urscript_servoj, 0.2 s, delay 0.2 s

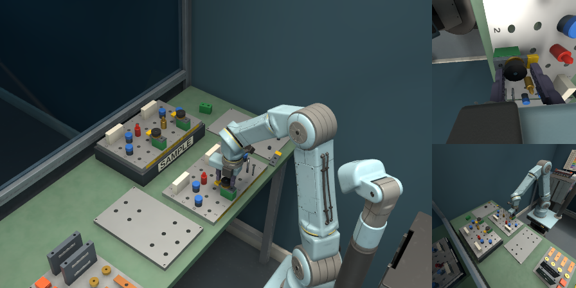R joints 35 15 20 121 -22 53 -122, 433 -125 950, 0 -1 -100, 99 13 0, 41. Torso joints 450. Base. Camera -135 823 2070, 42 -63 -66, -81 -58 4
servoj([0.6098, 0.2642, 0.3427, 2.1087, -0.3766, 0.9190, -2.1239])
rq_move(110)
set_torso([0.450])
set_base([0.000, 0.000, 0.0000])

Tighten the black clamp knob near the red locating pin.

servoj([0.6094, 0.2647, 0.3424, 2.1079, -0.3768, 0.9193, -2.1238])
rq_move(161)
